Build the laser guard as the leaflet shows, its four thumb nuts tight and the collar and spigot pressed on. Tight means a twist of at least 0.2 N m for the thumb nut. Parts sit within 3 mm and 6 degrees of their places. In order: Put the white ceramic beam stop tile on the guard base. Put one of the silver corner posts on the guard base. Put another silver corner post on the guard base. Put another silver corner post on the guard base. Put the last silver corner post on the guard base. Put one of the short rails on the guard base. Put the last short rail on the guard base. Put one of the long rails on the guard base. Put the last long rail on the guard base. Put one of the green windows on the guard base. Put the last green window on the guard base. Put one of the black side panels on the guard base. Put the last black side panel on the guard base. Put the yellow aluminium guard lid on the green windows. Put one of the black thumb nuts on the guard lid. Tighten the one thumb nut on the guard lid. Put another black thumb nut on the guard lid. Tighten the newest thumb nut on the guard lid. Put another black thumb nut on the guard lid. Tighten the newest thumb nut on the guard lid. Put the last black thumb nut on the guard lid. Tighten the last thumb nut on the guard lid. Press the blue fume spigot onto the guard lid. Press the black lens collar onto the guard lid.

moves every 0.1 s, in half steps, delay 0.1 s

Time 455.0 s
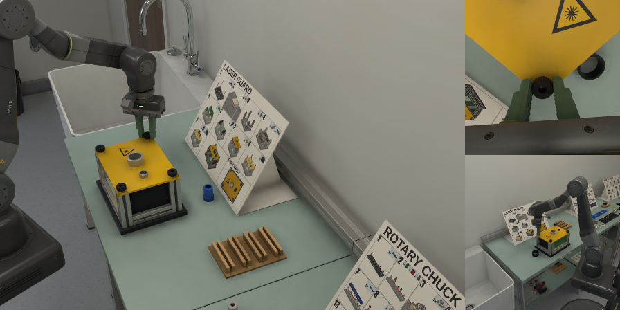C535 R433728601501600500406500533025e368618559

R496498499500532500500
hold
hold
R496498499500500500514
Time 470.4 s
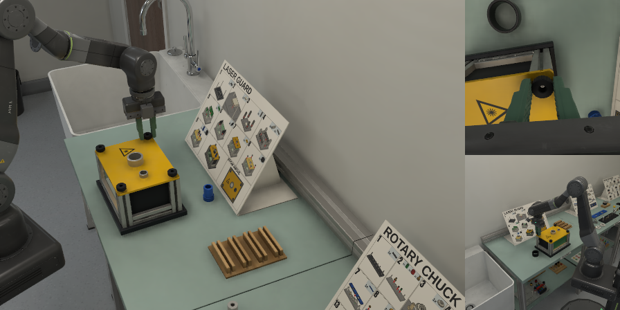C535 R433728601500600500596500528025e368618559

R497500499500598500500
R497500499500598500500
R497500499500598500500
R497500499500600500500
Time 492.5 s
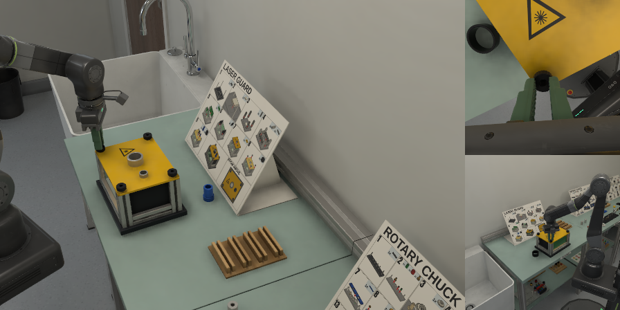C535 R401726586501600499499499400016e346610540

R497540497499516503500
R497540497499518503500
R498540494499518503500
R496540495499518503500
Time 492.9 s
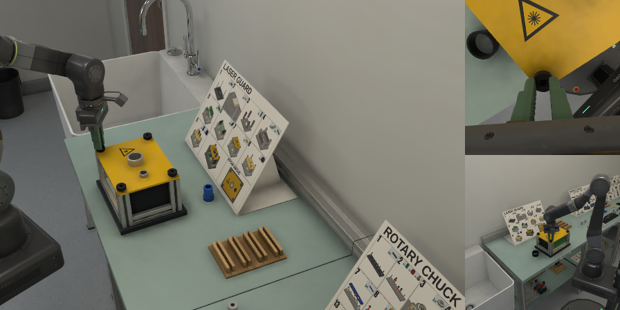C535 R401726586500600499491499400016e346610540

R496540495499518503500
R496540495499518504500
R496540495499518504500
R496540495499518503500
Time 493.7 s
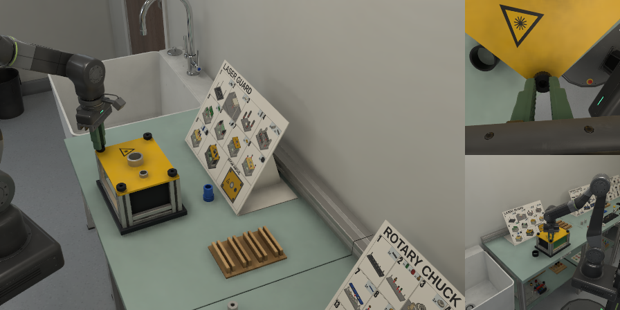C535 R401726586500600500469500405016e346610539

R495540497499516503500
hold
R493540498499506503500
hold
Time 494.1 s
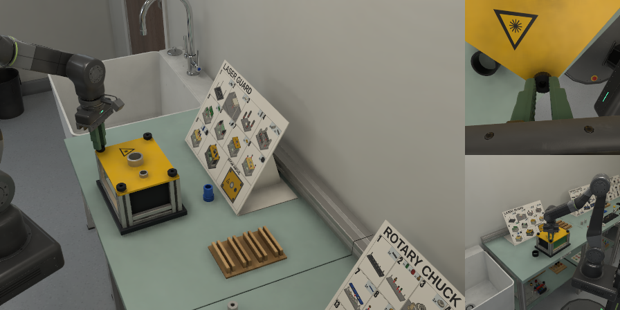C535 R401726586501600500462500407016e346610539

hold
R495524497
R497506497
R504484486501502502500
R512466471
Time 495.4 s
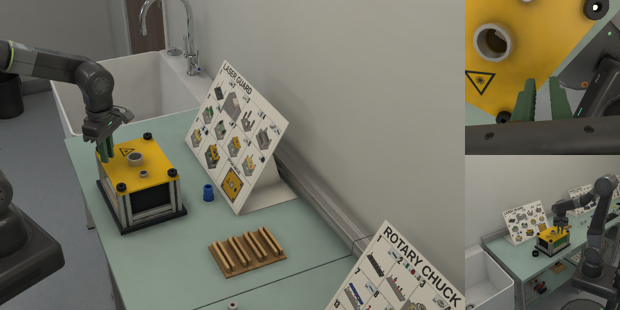C535 R412721561500600501462500407016e342610532

R533500433500498500500
R532500435
R527504441497498499500
R522510451497498499500
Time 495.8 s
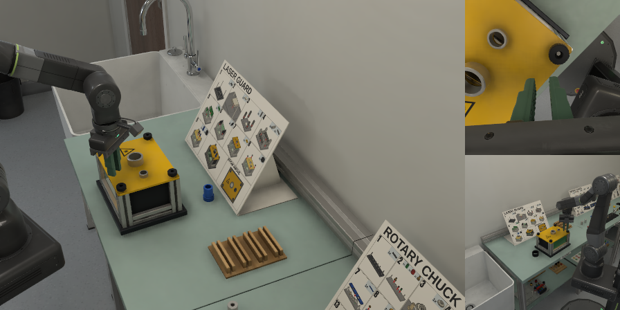C535 R419721547499600501464501407016e344610533

R512518473
R504520492
R500514500
hold
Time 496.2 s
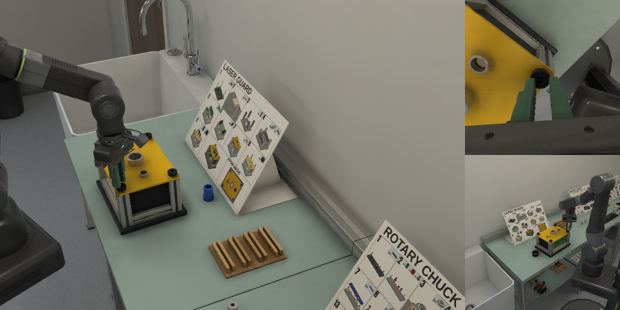C535 R422724540500600500465500406016e348610534

hold
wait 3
R501502502
hold
hold
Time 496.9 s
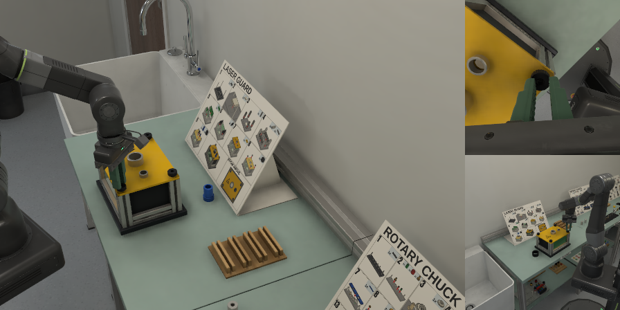C535 R422725540500600500465500406016e349610534

hold
R498502501
R498506501
R501510502
R501514502
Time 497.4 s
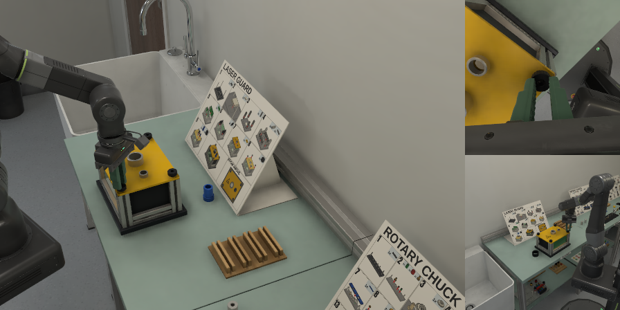C535 R422726540500600500465500406016e350610534

R500522500
R498530501499500503500
R498536501
R496542501
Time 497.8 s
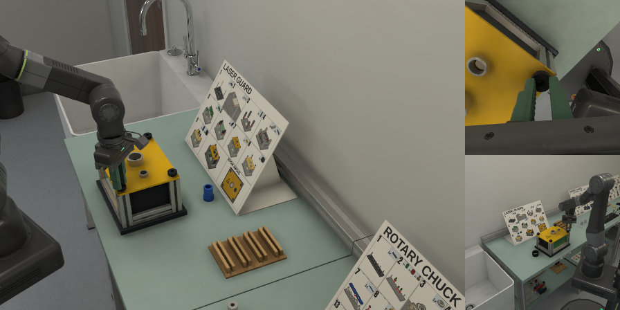C535 R422726540500600500465500406016e350610534

R496542501499506504500
R496542501497510505500
R496542501497514505500
R498542501499516504500
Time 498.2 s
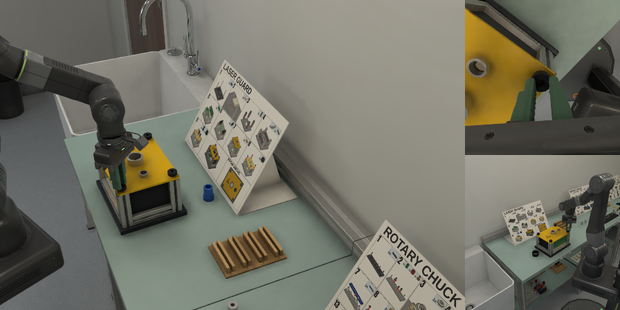C535 R422726540501600501462501407016e350610534

R498542501499518504500
R498542501497518505500
R498542501497516505500
R498542501497516503500
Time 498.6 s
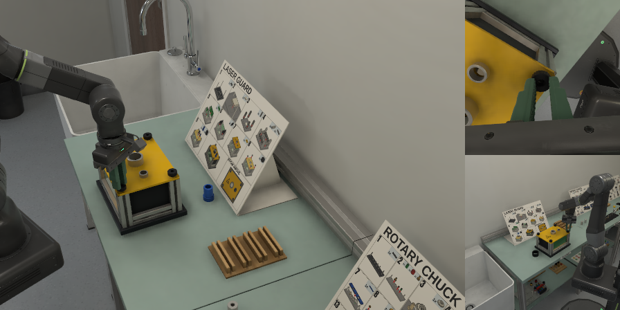C535 R422726540500600501453501412016e351610534

R498542501499518503500
R498542501499518504500
R498542501497518505500
R500542500497518505500
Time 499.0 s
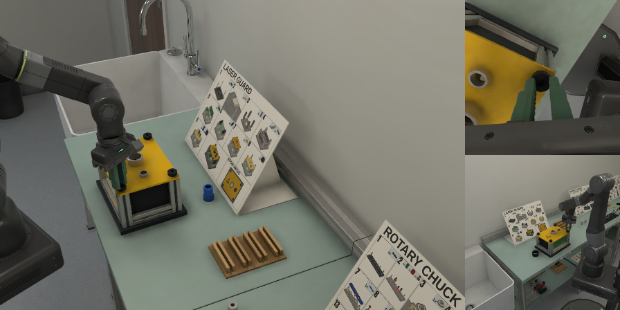C535 R422726540501600501445501416016e350610534

R500542500499518504500
R500542500499518503500
R500542500499518503500
R500542500499518504500
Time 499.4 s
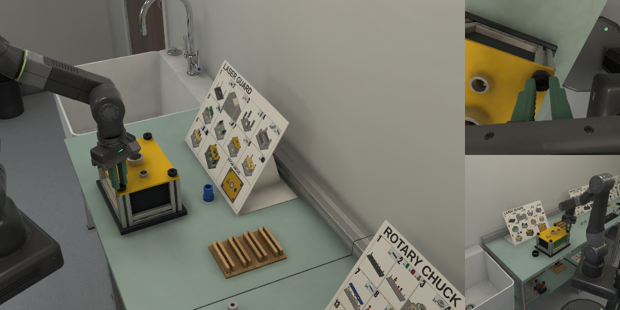C535 R422726541500600501437501422015e350610534

R500542500499518504500
R502542499499518503500
R501542497499518503500
R499542498499518504500
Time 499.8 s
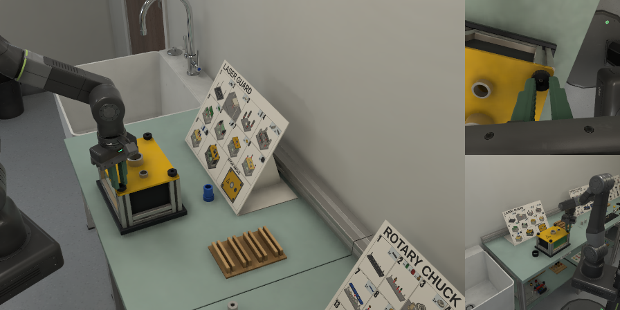C535 R422726541501600500428501430015e350610535

R499542498499518504500
R499542498499518504500
hold
hold
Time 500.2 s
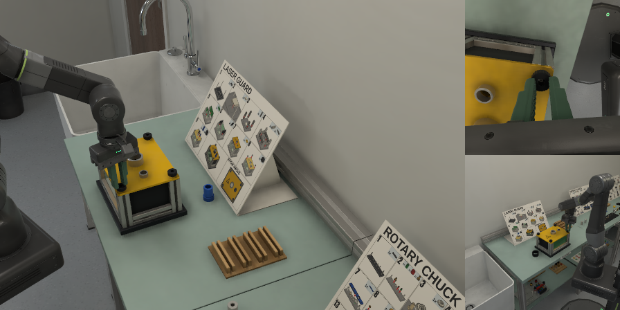C535 R422726541500600501422501438015e350610535

R499524498499506503500
R504506499499504503500
R514484504498496501500
R531466511499486498500
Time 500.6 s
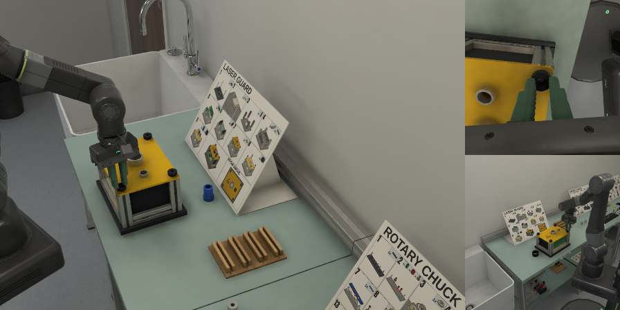C535 R422726541500600500420500440016e350611534

R549470522500476500500
R564488530500468500500
R572502534500464500500
R570504534500464500500
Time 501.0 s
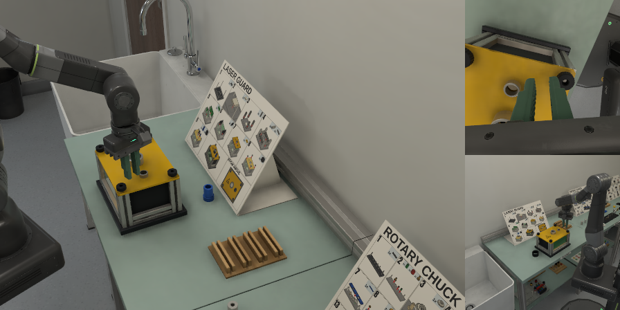C535 R432721545500600500432500427016e356611536

R570502534500464500500
R567500533500466500500
R558502532500468500500
R548508526501474497500
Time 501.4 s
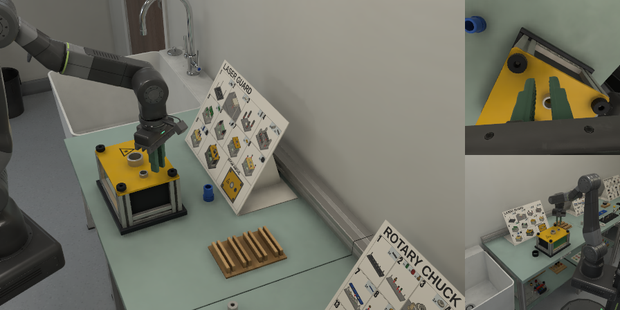C535 R446721552499600500451500413016e370615542

R526518515501484497500
R506524504
R497516499
hold
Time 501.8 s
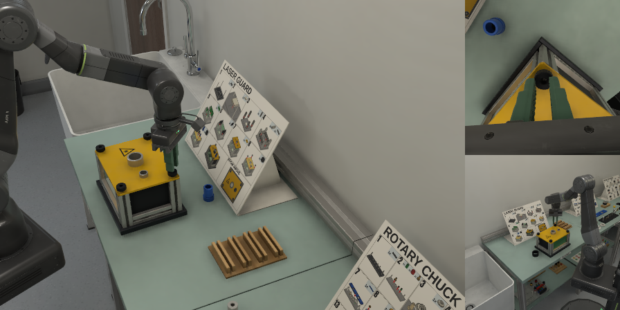C535 R455724556500600500466500406016e376617545

hold
hold
hold
R498504501
R498508501
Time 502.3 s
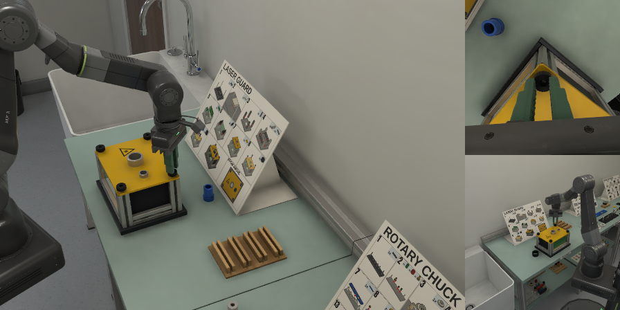C535 R454725556500600500465500406016e377617545

R496512499
R495516497
R495524497499500503500
R492534496
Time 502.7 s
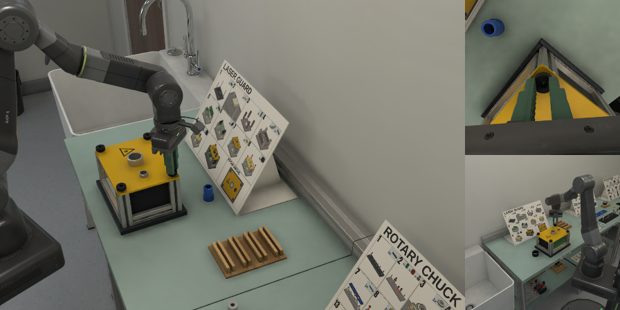C535 R455726556501600500465500406015e377617545

R493540498
R493546498499502504500
R493548498499506504500
R493548498501512504500
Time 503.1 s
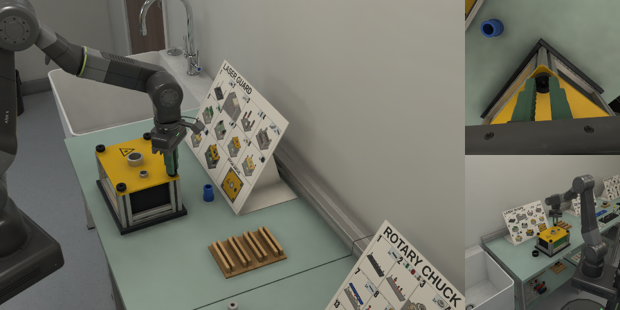C535 R455726556501600499465500406015e378618545

R493548498501516504500
R493548498499516504500
R491548499499516504500
R491546499501518504500
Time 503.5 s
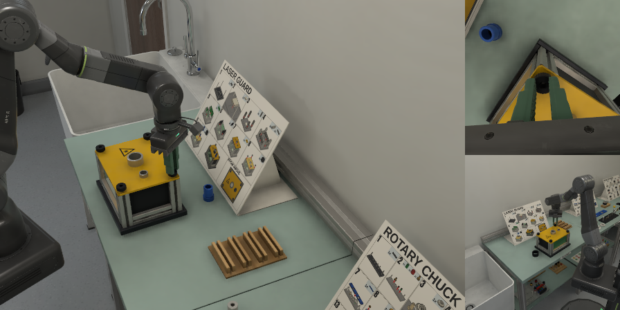C535 R455726556501600499457500410015e378618545

R491546499501518504500
R491546499499518504500
R491546499499518504500
R492546501499518504500
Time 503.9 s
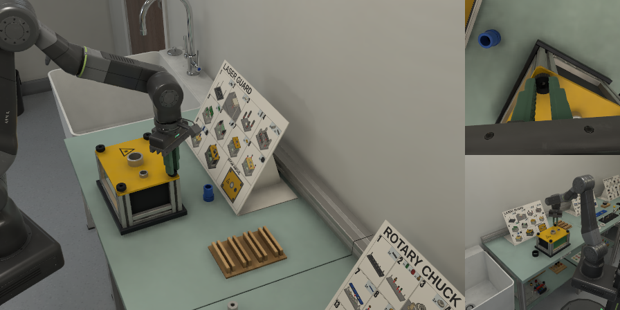C535 R455726556501600500449500414015e378618545

R492546501499518504500
R492546501501516504500
R492546501501516504500
R492546501499518504500
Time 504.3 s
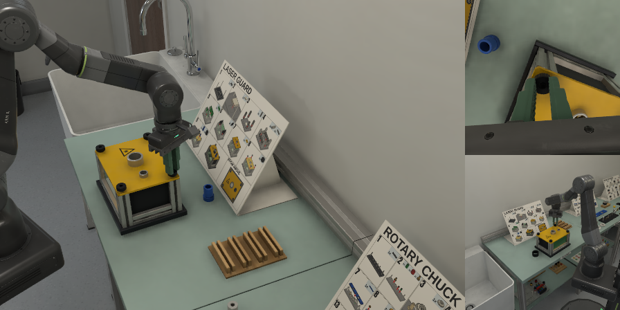C535 R455726556501600500440500420015e378618545

R490546501499518504500
R492546501501518504500
R492546501501518504500
R492548501499518504500
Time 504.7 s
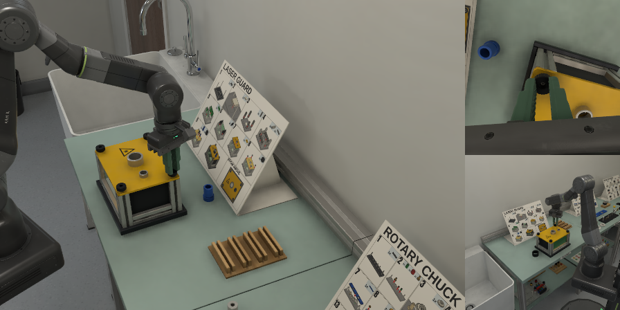C535 R455726555501600500431500427015e378618545

R492548501499518504500
R490548501501518504500
R490548501501518504500
R490548501499518504500
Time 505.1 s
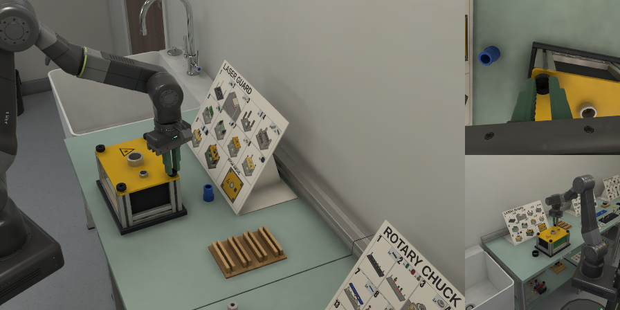C535 R455726555501600500424501435015e378618545

R490548503499518504500
R490548503501518504500
hold
hold
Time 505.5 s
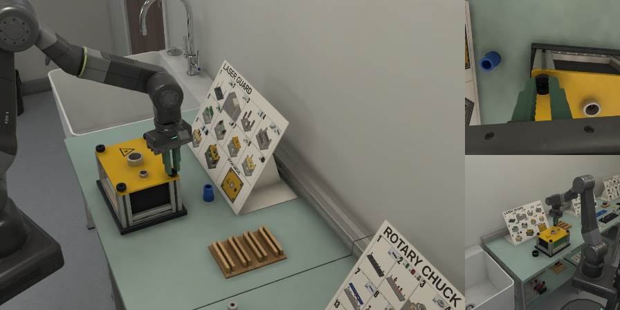C535 R455726555501600500418501443015e378618545

R492542502
R493534504
R493522504
R493512504501504502500
R493500504
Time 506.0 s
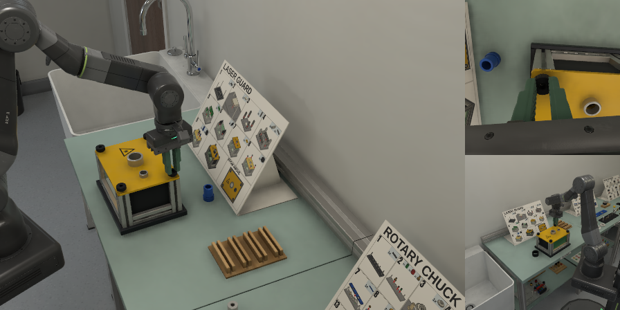C535 R455726555500600500417500444015e378618545

R493492504500502500500
R497486503
R499486498
R499492498
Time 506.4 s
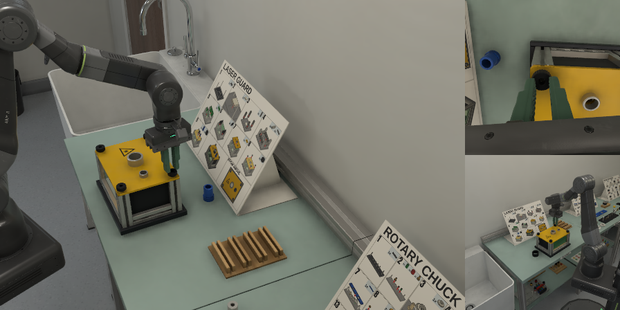C535 R454724556500600500417500445016e376617545

hold
hold
hold
R511492509500500500531
R526486517
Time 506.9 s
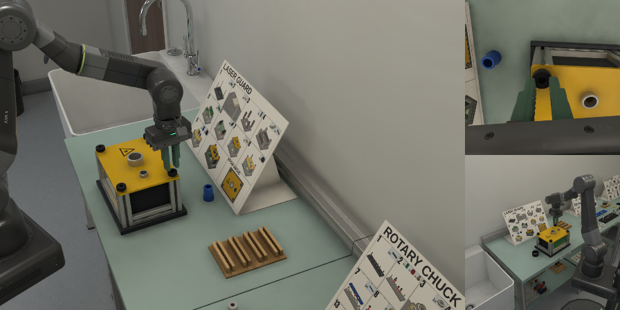C535 R454723556500600500417500445016e376617544

R545494530500502500500
R557504539500506500500
R560512544500506500500
R557516540502506499500
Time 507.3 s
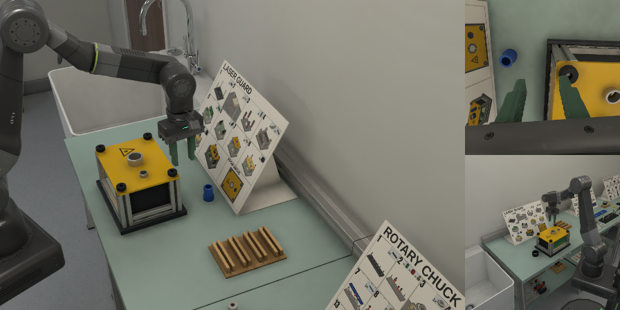C535 R463722562500600500416500446047e383620548

R551530534501506497500
R541546524499506498500
R524560515
R509570508
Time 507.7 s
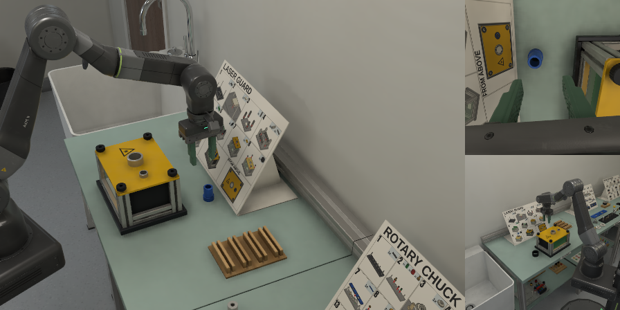C535 R475729569500600500413500450047e394628554

R500566506
R500558506
R501542502
R499530498
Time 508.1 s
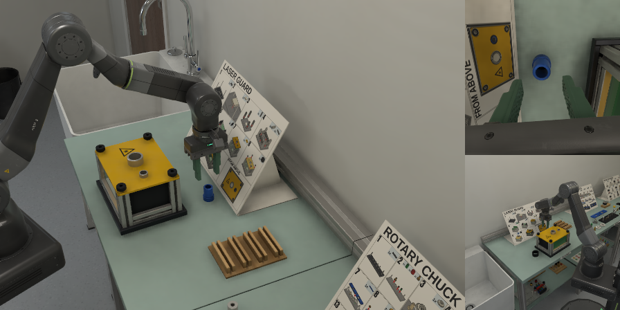C535 R477741571500600500413500451047e401633557

R497514499
hold
hold
hold
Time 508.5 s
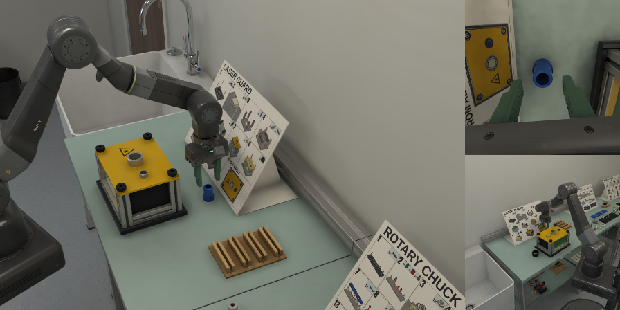C535 R477747571500600500413500451047e403634558

hold
hold
R496498499
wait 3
R498506501
R498516501
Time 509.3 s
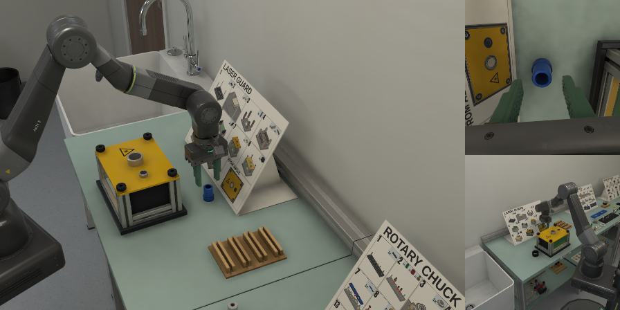C535 R477747571500600500413500451047e402634558

R498528501
R497534499
R497532499
R497528499
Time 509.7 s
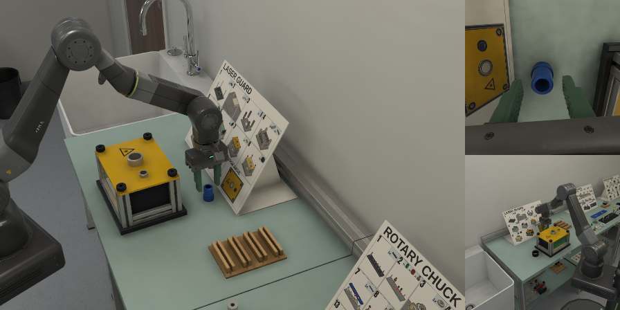C535 R477752571500600500413500451047e405636559

R498520501
R496514501
R496506499
hold
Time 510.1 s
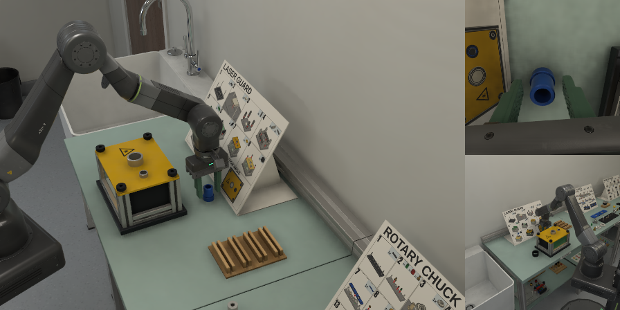C535 R477758571500600500413500451047e407639560

hold
hold
R498498501502500499460
R498498501502500499460
R497498499500500500460
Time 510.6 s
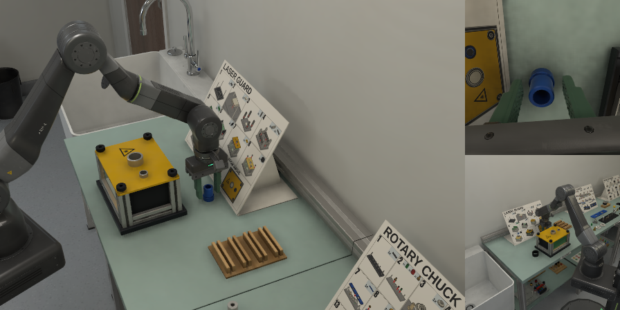C535 R477758571500600500413500451047e407639559

R498498501500500500460
hold
hold
hold
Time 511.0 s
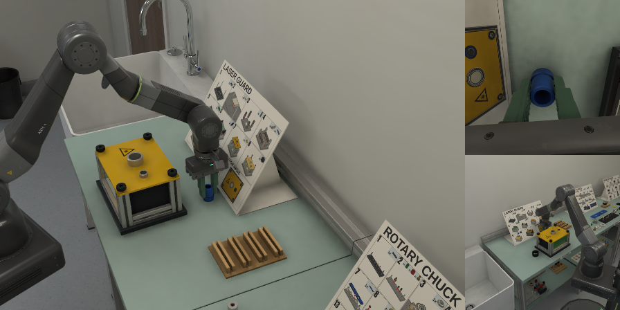C535 R477758571500600501413500451026e407639559

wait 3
R497478499
R497456499
R496432499
R496420501
R499414503
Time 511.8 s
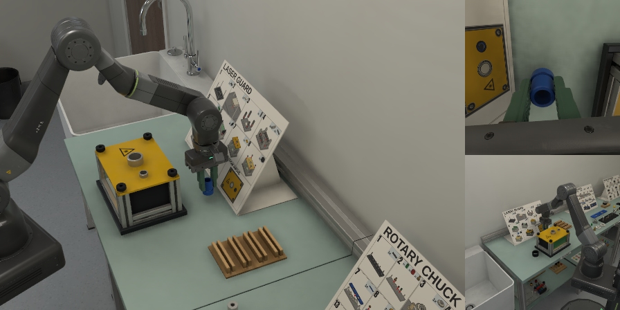C535 R477750571500600501413501451026e404635558

R501416502
R493416498
R479418494
R462426487
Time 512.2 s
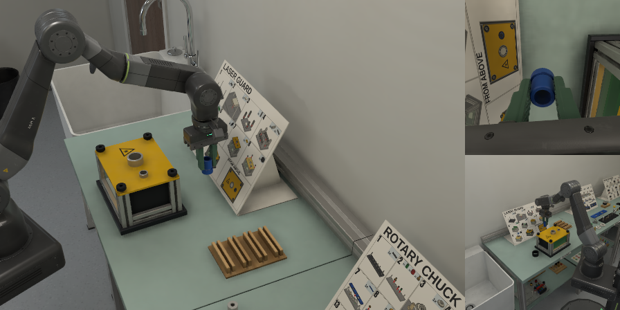C535 R477734571500600501413501451026e396629555

R446438482
R434452477
R426466473
R421480471
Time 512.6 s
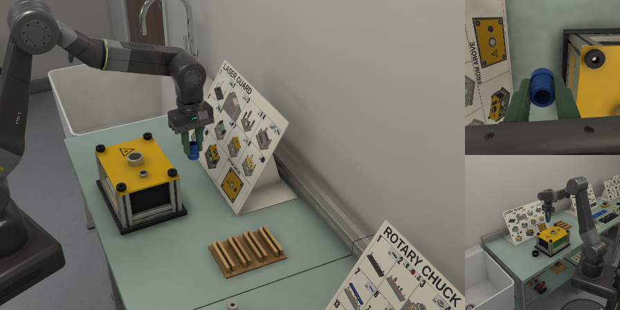C535 R466718567500600501413501451026e383621550

R417490470
R416496473
R418498474
R427502475
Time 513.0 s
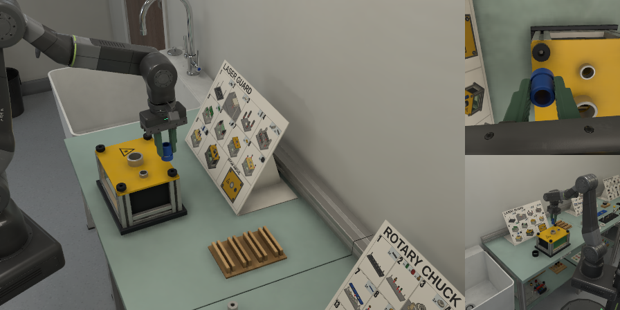C535 R449715561501600501413501451026e368614543

R438506478
R458514486
R479520492498500501500
R493516498
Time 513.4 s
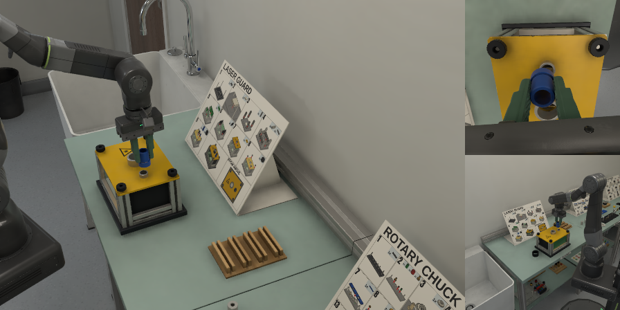C535 R437717557500600501413501451026e358612539

hold
hold
R497498499
hold
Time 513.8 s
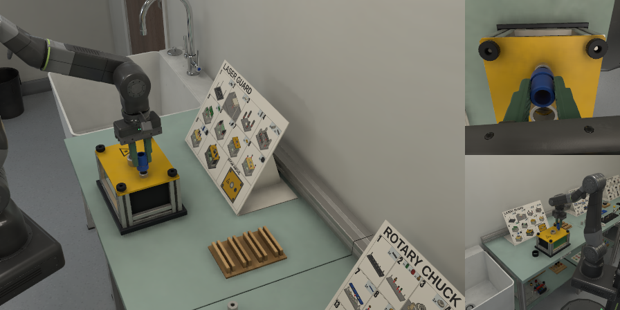C535 R435719556500600500413500451026e358612539

R499502498
R501504497
R501506496
R499508496
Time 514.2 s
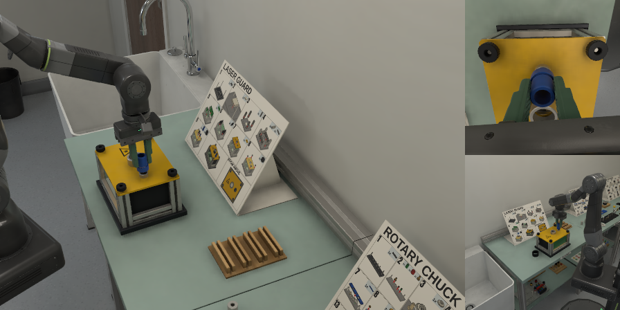C535 R435720556500600500413500451026e359612539

R499506496
R499504496
hold
R497500499
